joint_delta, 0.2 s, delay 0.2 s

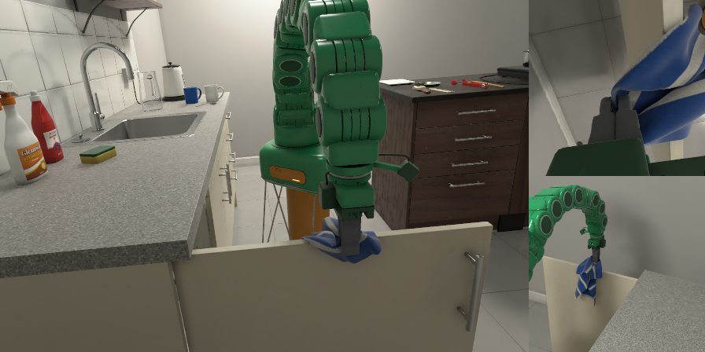R joints -33 18 -8 13 10 24 88, 592 513 888, -2 -1 -100, -71 -70 2, 5. Camera 1055 770 1214, -68 -64 -35, -66 74 -8

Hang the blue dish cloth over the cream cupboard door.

R502511497505498481499495
